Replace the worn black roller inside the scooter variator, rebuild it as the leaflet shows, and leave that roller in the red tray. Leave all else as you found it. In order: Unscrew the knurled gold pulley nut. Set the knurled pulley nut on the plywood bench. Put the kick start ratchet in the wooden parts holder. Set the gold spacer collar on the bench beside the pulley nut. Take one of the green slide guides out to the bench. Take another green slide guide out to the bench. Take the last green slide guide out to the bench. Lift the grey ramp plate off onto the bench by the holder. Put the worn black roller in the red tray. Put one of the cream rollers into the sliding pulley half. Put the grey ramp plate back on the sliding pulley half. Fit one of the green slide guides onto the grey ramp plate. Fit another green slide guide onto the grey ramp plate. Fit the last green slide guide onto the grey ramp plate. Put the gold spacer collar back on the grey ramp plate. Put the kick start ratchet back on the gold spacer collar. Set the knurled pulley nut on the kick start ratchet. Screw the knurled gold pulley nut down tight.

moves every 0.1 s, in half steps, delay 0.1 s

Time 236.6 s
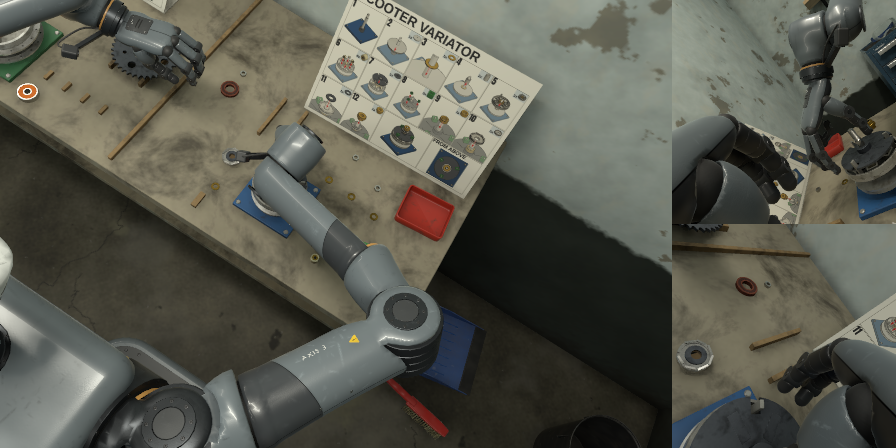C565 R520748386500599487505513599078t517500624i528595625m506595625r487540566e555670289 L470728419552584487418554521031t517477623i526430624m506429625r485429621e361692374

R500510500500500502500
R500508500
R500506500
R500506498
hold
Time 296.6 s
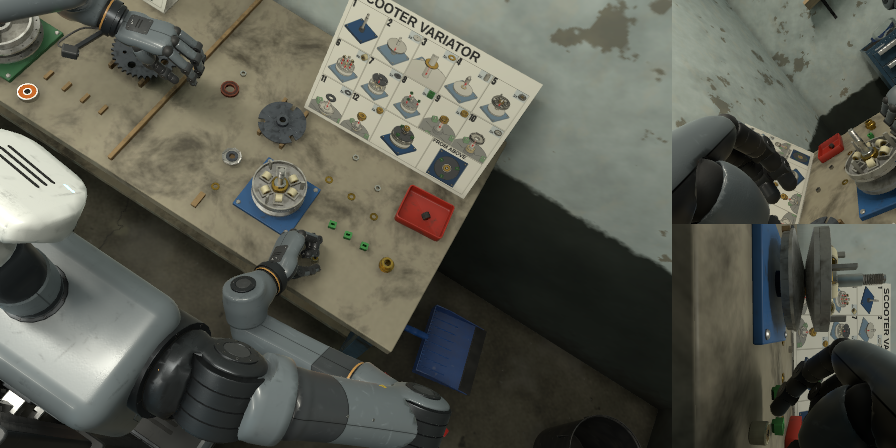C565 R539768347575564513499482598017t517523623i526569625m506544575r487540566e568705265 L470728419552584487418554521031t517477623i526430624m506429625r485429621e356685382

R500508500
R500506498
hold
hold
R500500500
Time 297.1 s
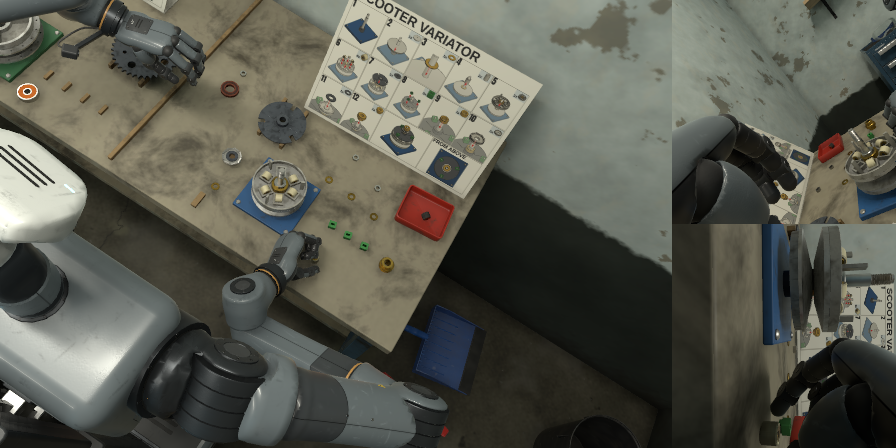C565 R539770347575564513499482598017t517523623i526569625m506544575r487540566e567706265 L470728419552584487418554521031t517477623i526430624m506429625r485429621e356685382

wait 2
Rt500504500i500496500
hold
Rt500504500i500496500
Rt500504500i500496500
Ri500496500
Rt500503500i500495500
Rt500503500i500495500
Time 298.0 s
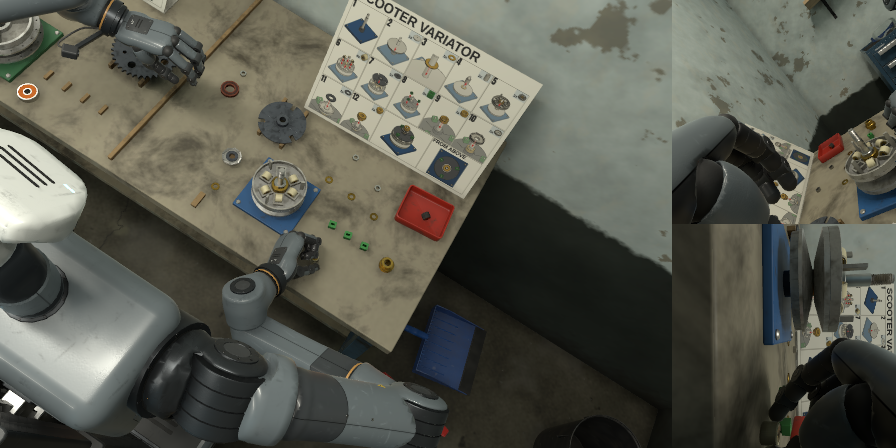C565 R539770347575564513499482598008t517529623i525563625m506544575r487540566e567706265 L470728419552584487418554521031t517477623i526430624m506429625r485429621e356685382

Rt500503500i500495500
Rt500501500i500498499
Rt501505499i500495498m500500498r500500498
Rt501507498i499493497m500500497r500500497
hold
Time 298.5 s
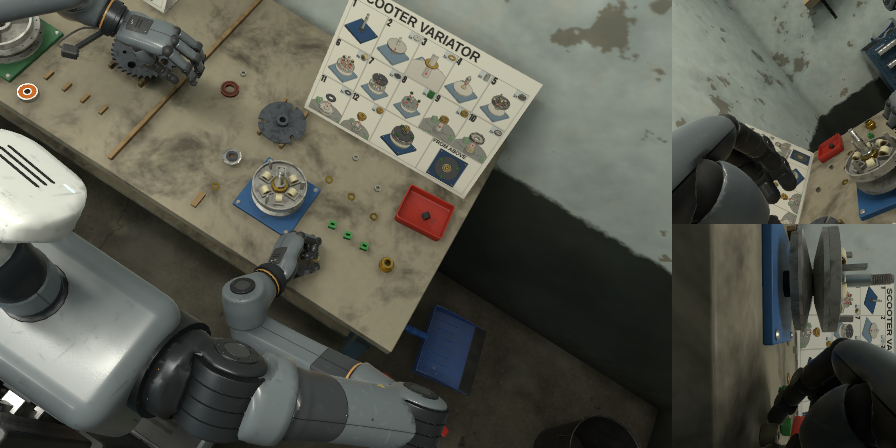C565 R539770347575564513499482598005t517530624i525560625m506544574r487540566e567706265 L470728419552584487418554521031t517477623i526430624m506429625r485429621e356685382

Rt501508498i499493498m500500497r500500497
Rm500500497r500500497
Rm500500497
Rm500500497r500500497
hold
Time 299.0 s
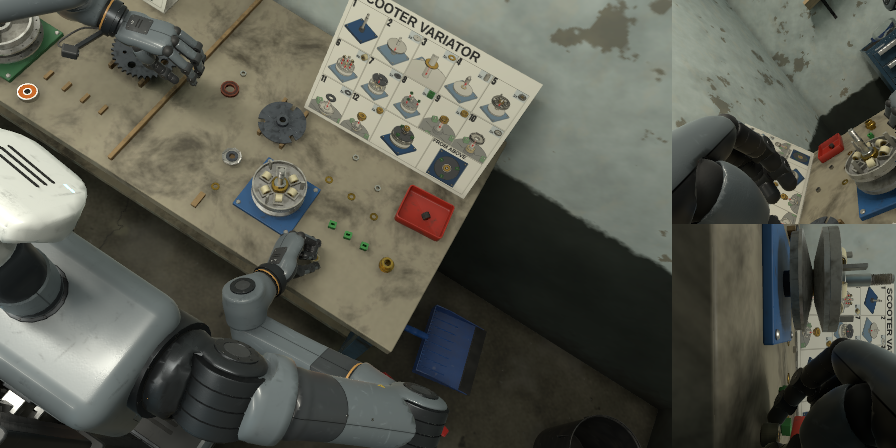C565 R539770347575564513499482598004t516531623i525559625m506544569r487541561e567706265 L470728419552584487418554521031t517477623i526430624m506429625r485429621e356685382

R500498500m500500497r500501497
R500494500500500502500
R502490500500500506500m500500497r500501498
R502488500499500510500
R502486500499500516500
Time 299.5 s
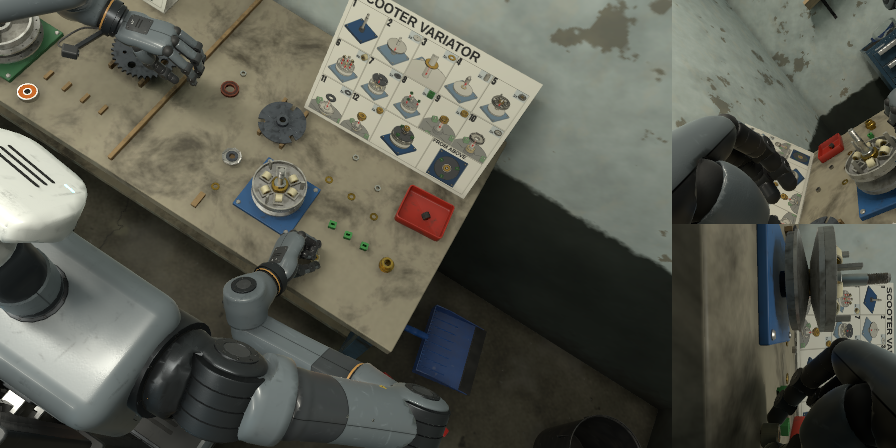C565 R539769347574566513499482598004t516531623i525559625m506544566r487542558e568705264 L470728419552584487418554521031t517477623i526430624m506429625r485429621e356685382

R502488500496500522500t502507498m500501499r500501499
R504492500496500526500
R504496498496500526500
R506496500496500526500
R504496500496500528500
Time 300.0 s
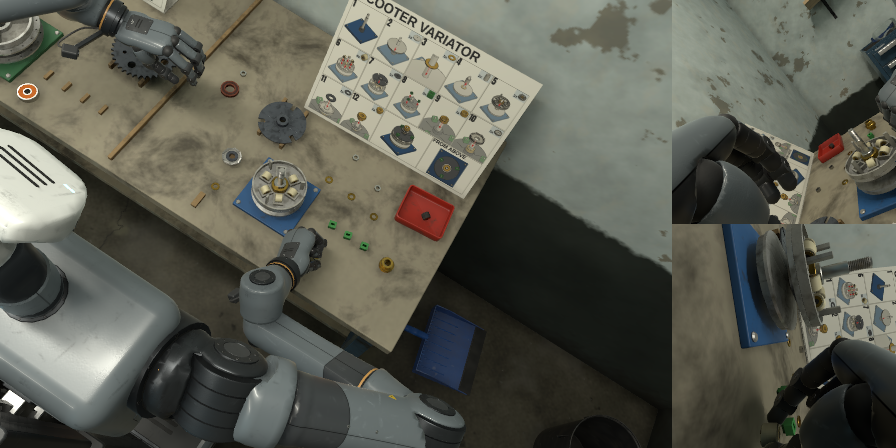C565 R540767347560580510503485599004t516531623i525560625m506545564r486543556e570696259 L470728419552584487418554521031t517477623i526430624m506429625r485429621e356686382

R506496500498500528500
R506496498496500526500
R506496498496500526500
R504498498496500528500
R506498498496500528500
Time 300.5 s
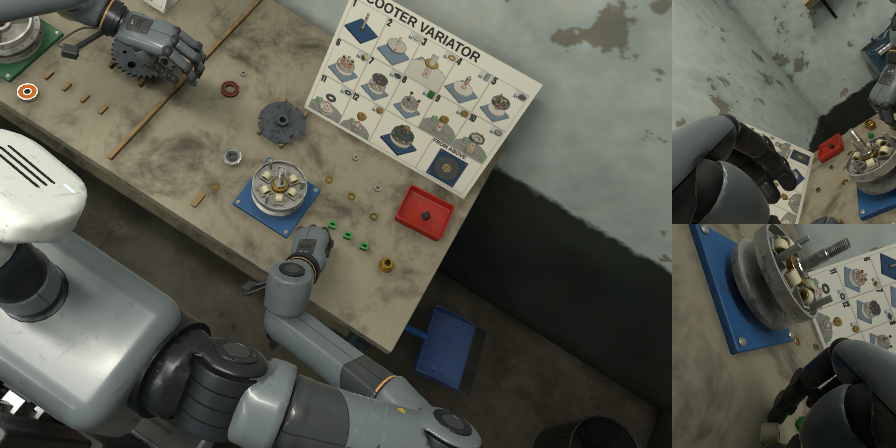C565 R541766347538592507506490599004t516531623i525560625m506545564r486543556e570686254 L470728419552584487418554521031t517477623i526430624m506429625r485429621e356686382

R506498498496500526500
R506498498496500526500
R506498498496500528500
R506500498496500528500
R506502500496500526500
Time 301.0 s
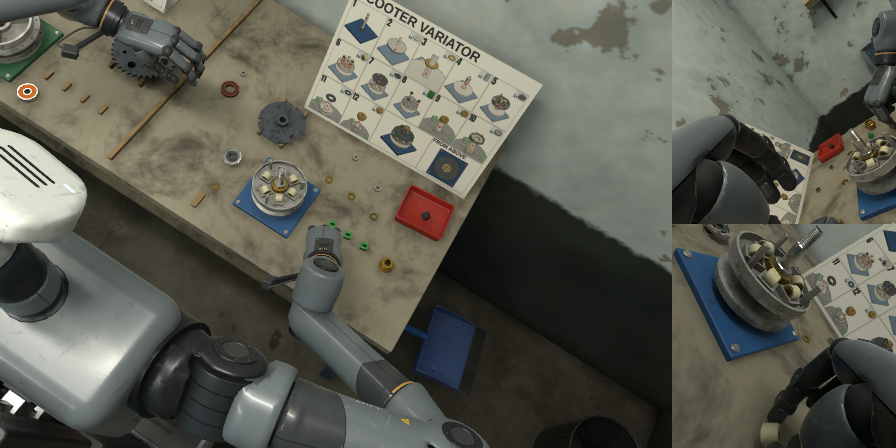C565 R541766346514599503508496600004t516531623i525560625m506545564r486543556e570678250 L470728419552584487418554521031t517477623i526430624m506429625r485429621e356686382

R506502500496500526500
R506502498496500528500
R506502498496500528500
R506502498496500526500
R506502498496500526500
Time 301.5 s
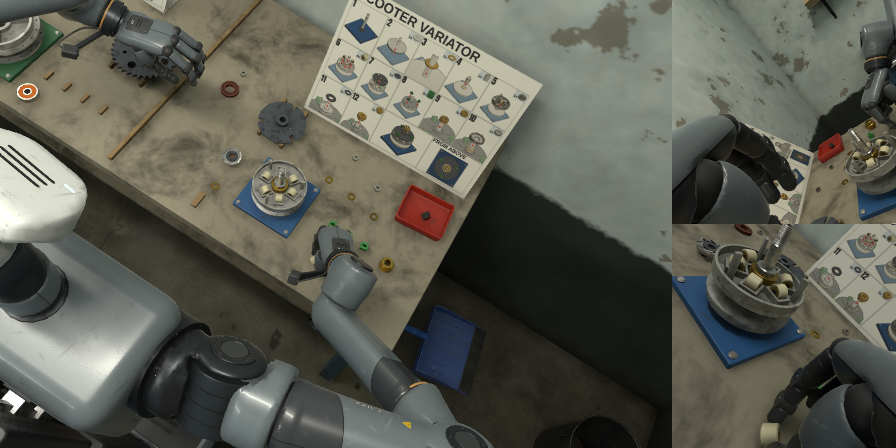C565 R542767346488599499508502600004t516531623i525560625m506545564r486543556e569673249 L470728419552584487418554521031t517477623i526430624m506429625r485429621e356685382

R506504498496500526500e503478516
R506504498496500526500
R504502500496500528500
R504504500496500526500
R506506498496500520500e505476537
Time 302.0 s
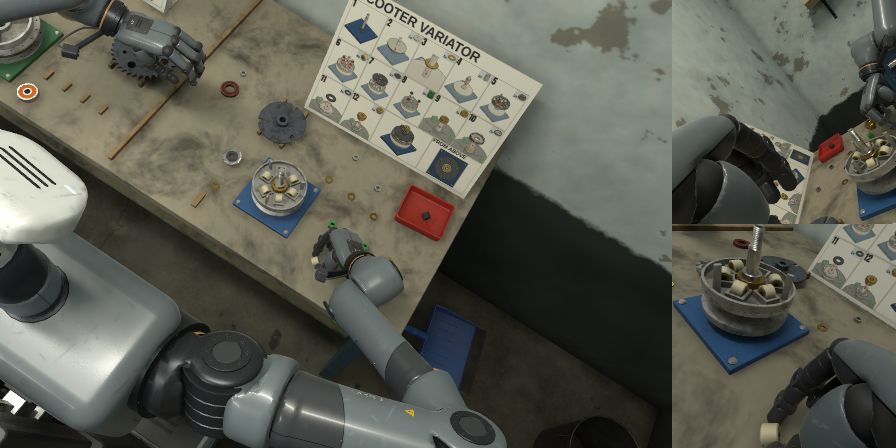C565 R543768346464593496506507600004t516531623i525560625m506545564r486543556e570667254 L470728419552584487418554521031t517477623i526430624m506429625r485429621e356686382

R504508498497500516500
R500506500497500512500
R498504498497500510500t503507499i499492498
R500502498
hold
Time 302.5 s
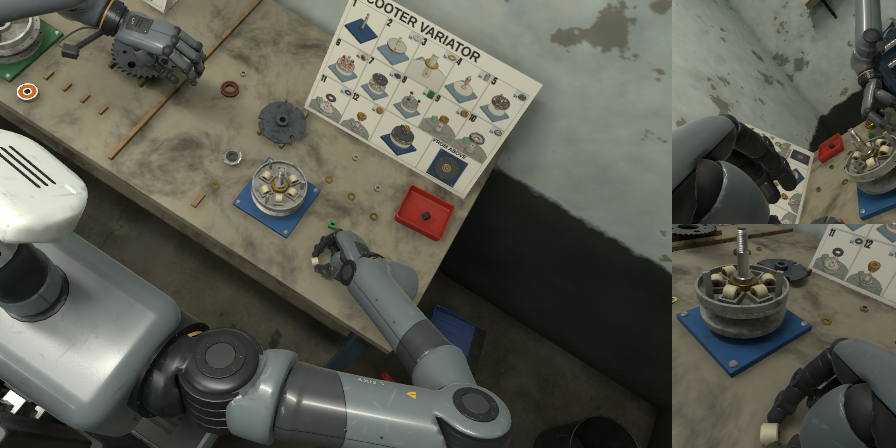C565 R543769346451587494506510599004t516531623i525559625m506545564r486543556e571665259 L470728419552584487418554521031t517477623i526430624m506429625r485429621e356686382

hold
hold
hold
R500502500
hold
R500502500
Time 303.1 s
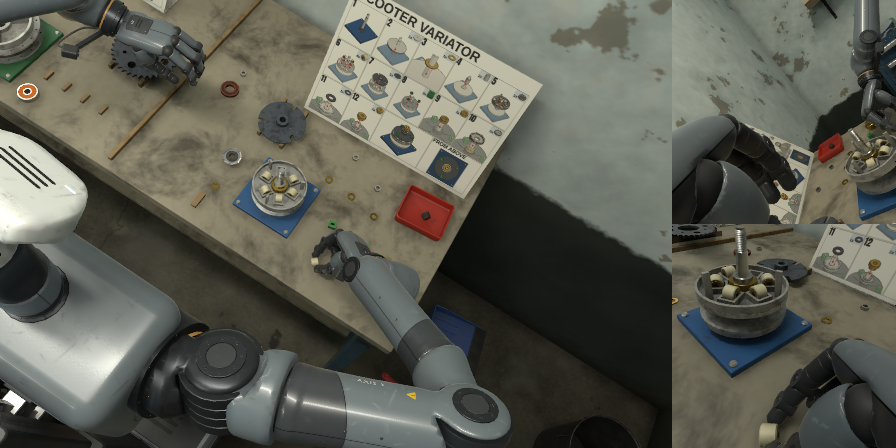C565 R543769345451587494505510599005t517531624i525559625m506545564r486543556e571666259 L470728419552584487418554521031t517477623i526430624m506429625r485429621e356686382

R500502500
R500504498
hold
R500502500
hold
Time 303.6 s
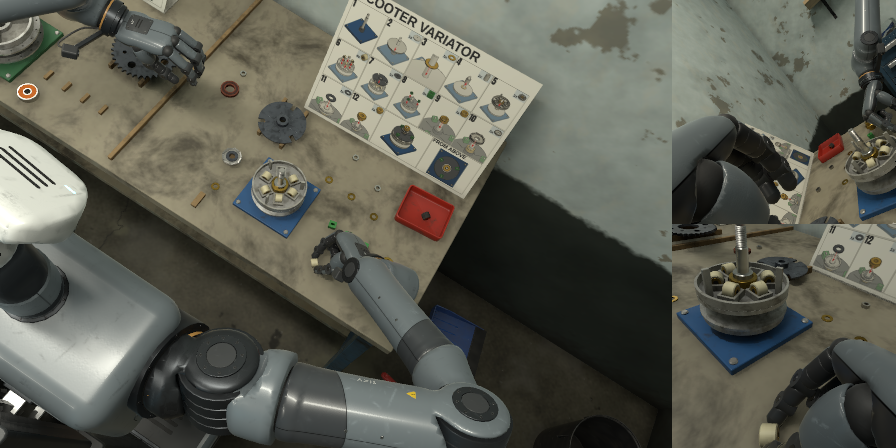C565 R543770345451587494505510599005t517531624i525559625m506545564r486543556e572666259 L470728419552584487418554521031t517477623i526430624m506429625r485429621e356686382

R498502500
R498504498
R500500500
hold
hold
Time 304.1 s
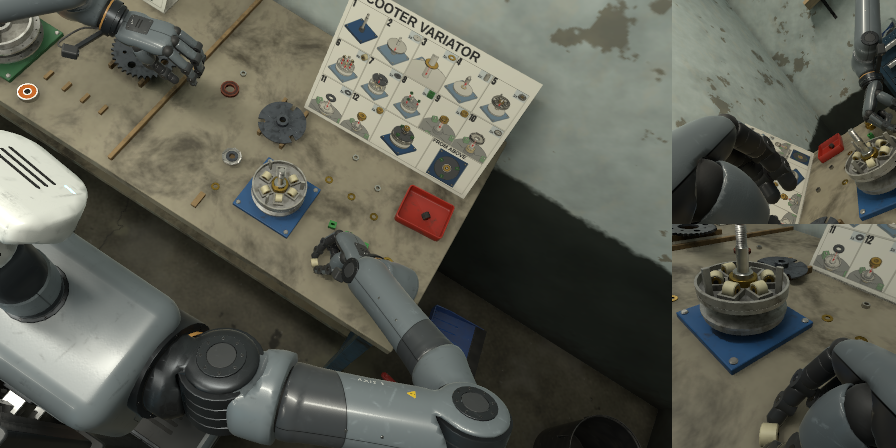C565 R543770345451587494505510599005t517531624i525559625m506545564r486543556e572666260 L470728419552584487418554521031t517477623i526430624m506429625r485429621e356686382

hold
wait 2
Rt501506499i500494498
Rt500502499i500498499
Rt500499500i500501500
R500500498i500501500
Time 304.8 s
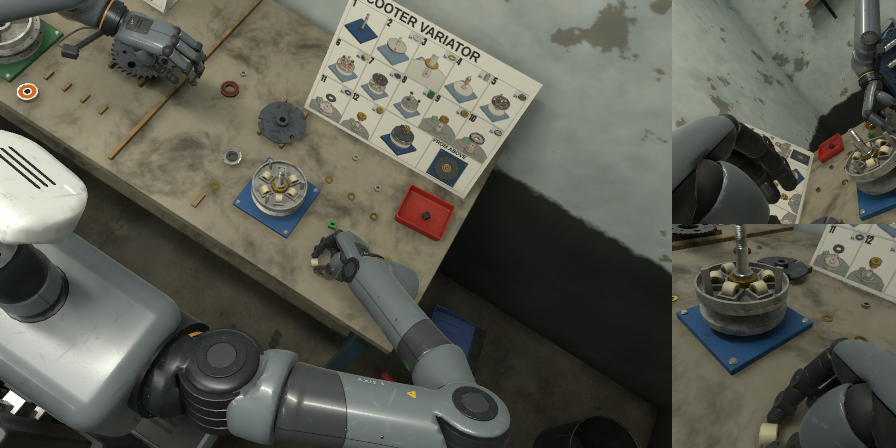C565 R543770345451587494505510599006t517530624i525560625m506545564r486543556e572666260 L470728419552584487418554521031t517477623i526430624m506429625r485429621e356686382

Rt500498500i500502500
Rt500498500i500502500
Rt500495500i500506500m500500501r500500501
Ri500507500m500499505r500499505
Rt500498500m500500506
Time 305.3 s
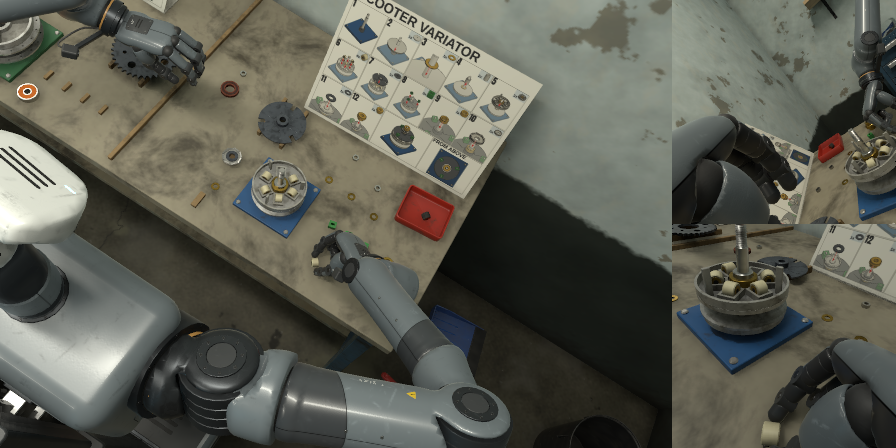C565 R543770345451587494505510599012t517526624i525564625m506545564r486543557e572666259 L470728419552584487418554521031t517477623i526430624m506429625r485429621e356686382

Ri500502500m500500506r500499505
Rm500500506r500499505
Rr500499505
Rm500499503
Rm500500502
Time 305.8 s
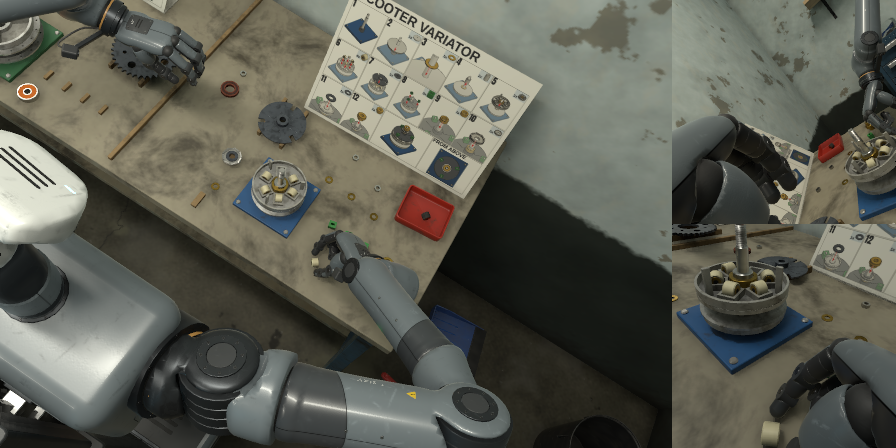C565 R543770345451587494505510599014t517525624i525568625m506544573r487541565e572666259 L470728419552584487418554521031t517477623i526430624m506429625r485429621e356686382

Rm500500501
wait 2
R498496500
R498490500
R500482500
R500478500
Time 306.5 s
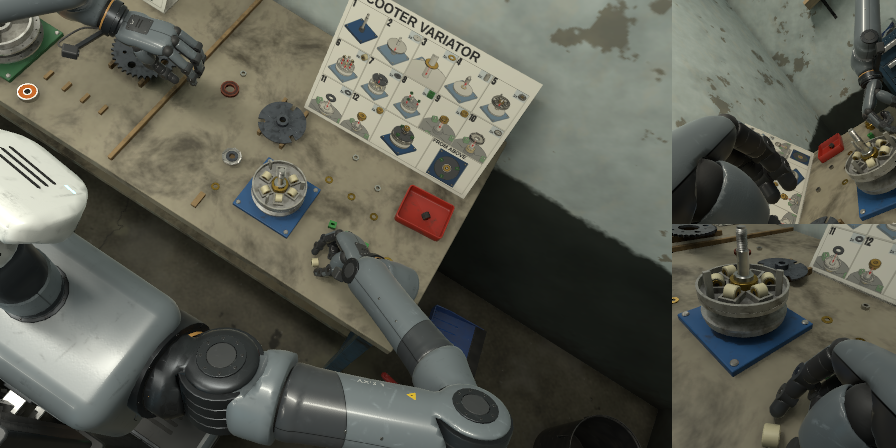C565 R543769345451587494505510599014t517525624i525568625m506544575r487541566e571666259 L470728419552584487418554521031t517477623i526430624m506429625r485429621e356686382

R498478500502496498500
R498480500504490496500
R498486500509482493500
R496494500513476491500
R496498500515474489500
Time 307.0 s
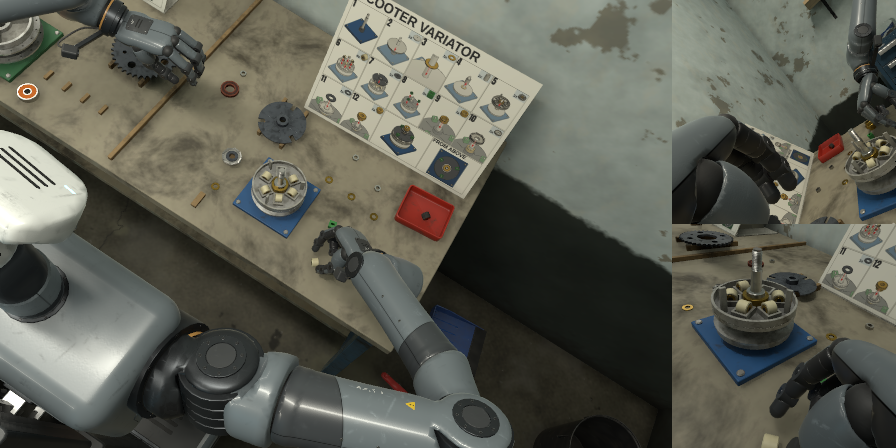C565 R543764345455589493496505600014t517525624i525568625m506544575r487541566e570664256 L470728419552584487418554521031t517477623i526430624m506429625r485429621e356686382

R498498500515474489500
R498498500513474489500
R498498500513474489500
R496498500515472489500
R496496500515472489500
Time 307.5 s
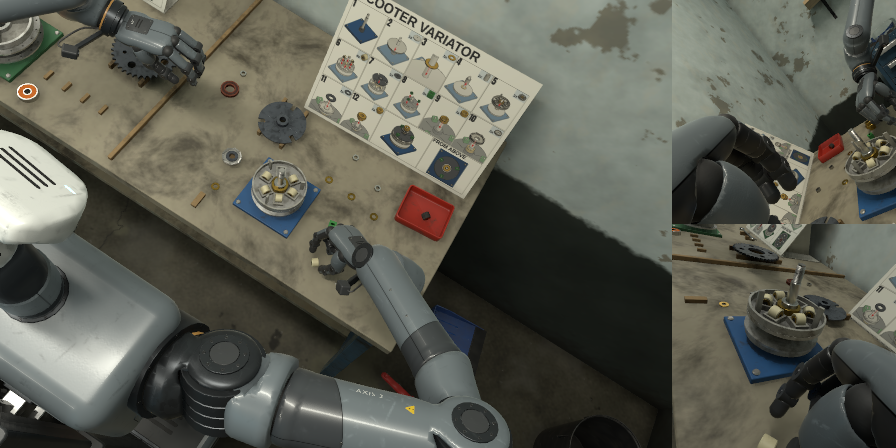C565 R542764345466594496472494596014t517525624i525568625m506544575r487541566e571666256 L470728419552584487418554521031t517477623i526430624m506429625r485429621e356686382

R496498498513474489500
R498498498513474489500
R498498498515474489500
R496498498515474489500
R496498498513472489500
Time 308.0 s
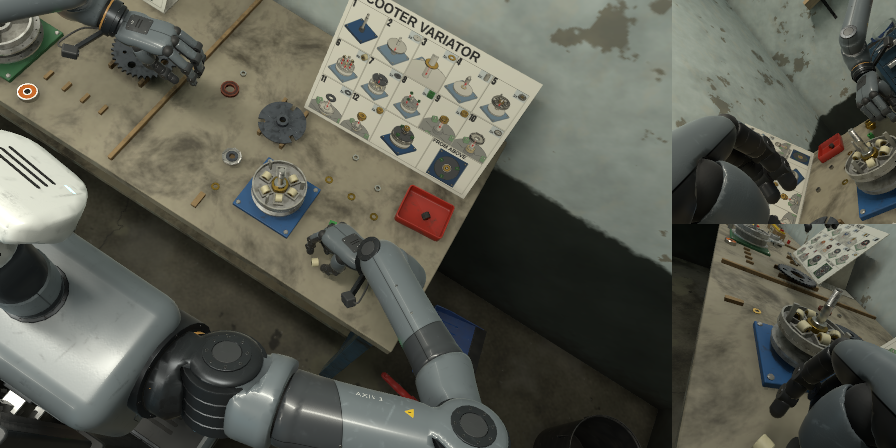C565 R542763345477597502448486584014t517525624i525568625m506544575r487541566e571667255 L470728419552584487418554521031t517477623i526430624m506429625r485429621e356686382

R498500500513472489500
R498500500513474489500
R496498498515474489500
R496498496515474489500e500498504
R498498498513474489500
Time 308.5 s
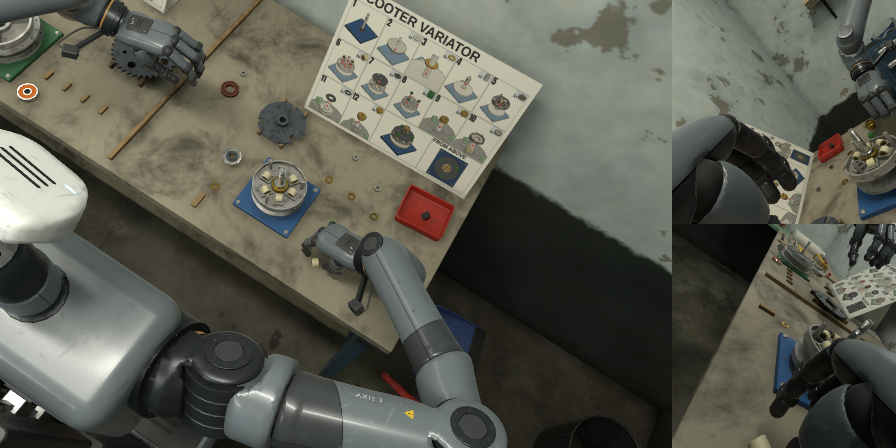C565 R541763345486598510427483566014t517525624i525568625m506544575r487541566e571669255 L470728419552584487418554521031t517477623i526430624m506429625r485429621e356686382

R498498498513474489500
R498500498513474489500
R498500498513474489500
R498500498515472489500
R498498498515472489500
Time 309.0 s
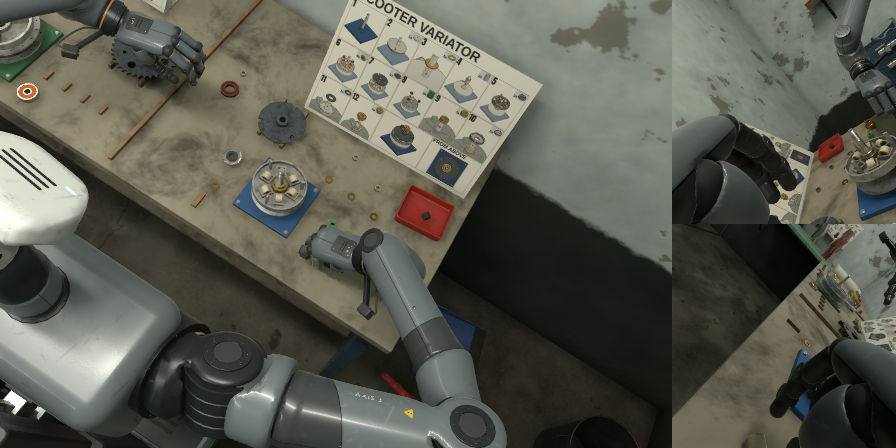C565 R541763345493598520411484543014t517525624i525568625m506544575r487541566e571669256 L470728419552584487418554521031t517477623i526430624m506429625r485429621e356686382

R498498498513474489500
R496500496513474489500
R498500498513474491500
R498502498511478491500
R500506498509486493500
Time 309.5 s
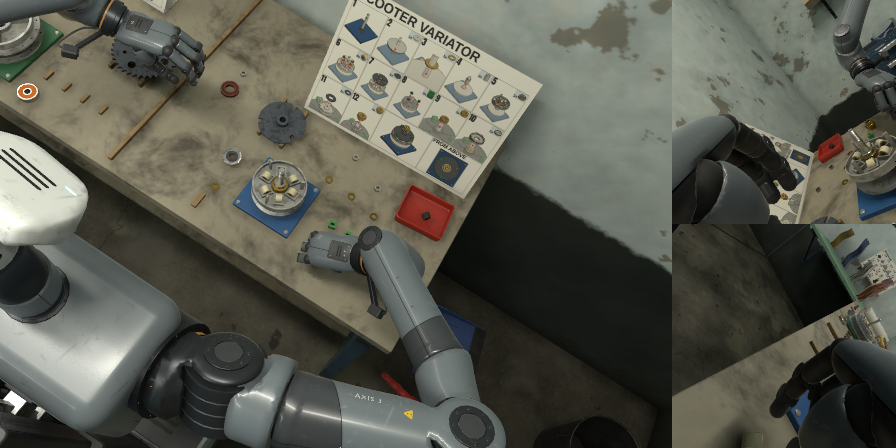C565 R541763345495595531402489518014t517525624i525568625m506544575r487541566e571670256 L470728419552584487418554521031t517477623i526430624m506429625r485429621e356686382

R500508498504492496500
R500508500
R500506500
hold
hold
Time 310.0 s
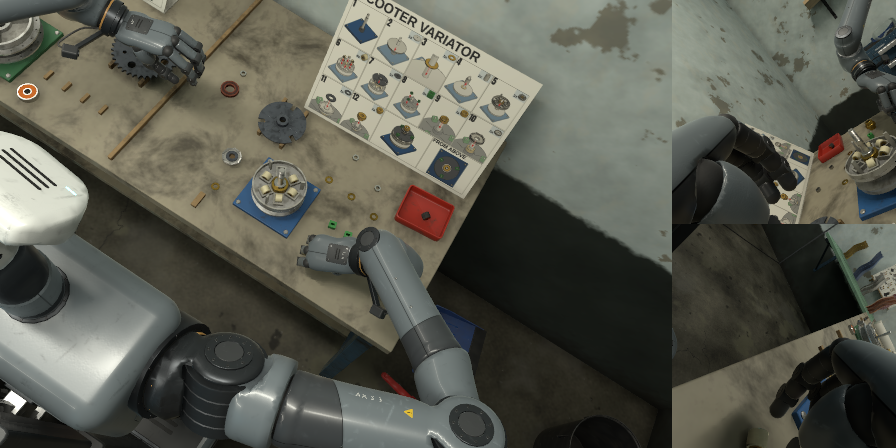C565 R541764345496594534401492512014t517525624i525568625m506544575r487541566e571671256 L470728419552584487418554521031t517477623i526430624m506429625r485429621e356686382

hold
R498500500t500502499i500497499
R498502500t500506499i499493498m500500498r500500499
R500504502t500501500i500498500m500500501r500500501
R502506502t501504499i500496499m500500499r500500499
R502508502502500502500t501505499i500495499m500500497r500500497
R500508500t500499501i500502501m500500501r500500501
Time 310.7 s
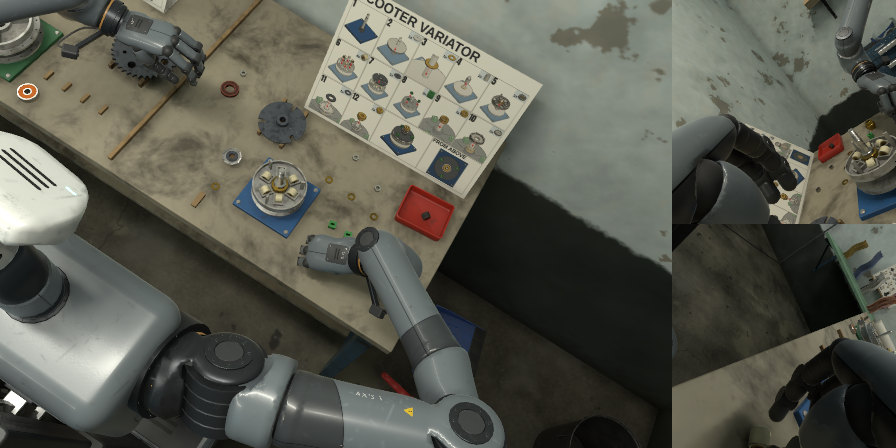C565 R541765345496594534401491512007t517529623i525563624m506544574r487541566e571671257 L470728419552584487418554521031t517477623i526430624m506429625r485429621e356686382

R500508500i500504501m500500502
R500510500r500500502
R500510500
R500508500
R500506500
